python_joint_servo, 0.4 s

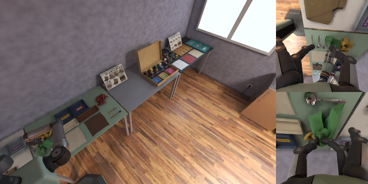R joints 79 15 -98 87 -66 -29 56, 596 -3 182, 37 7 -93, -19 98 0, 0, tips 0 -12 144, 23 77 145, 0 4 142, -23 78 145. L joints 115 50 -113 112 -73 17 -29, 498 237 352, 0 -14 -99, 100 0 0, 40, tips 0 30 145, 23 -103 129, 0 -28 147, -23 -102 129. Torso joints 894. Base. Camera -499 -491 1618, 49 -43 -76, -67 -74 -1
right.servo_j([1.373, 0.259, -1.713, 1.512, -1.151, -0.515, 0.983])
right.gripper.move(0.000)
right.move_thumb(0.000, -0.012, 0.144)
right.move_index(0.023, 0.077, 0.145)
right.move_middle(0.000, 0.004, 0.142)
right.move_ring(-0.023, 0.078, 0.145)
left.servo_j([2.001, 0.881, -1.981, 1.952, -1.278, 0.289, -0.501])
left.gripper.move(0.040)
left.move_thumb(0.000, 0.030, 0.145)
left.move_index(0.023, -0.103, 0.129)
left.move_middle(0.000, -0.028, 0.147)
left.move_ring(-0.023, -0.102, 0.129)
torso.move(0.894)
base.move(0.000, 0.000, 0.000)

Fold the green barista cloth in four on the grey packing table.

right.servo_j([1.418, 0.273, -1.676, 1.538, -1.211, -0.463, 0.976])
right.move_thumb(0.000, 0.005, 0.135)
right.move_middle(0.000, -0.017, 0.131)
right.move_ring(-0.023, 0.077, 0.146)
left.move_thumb(0.000, 0.029, 0.145)
left.move_ring(-0.023, -0.103, 0.129)
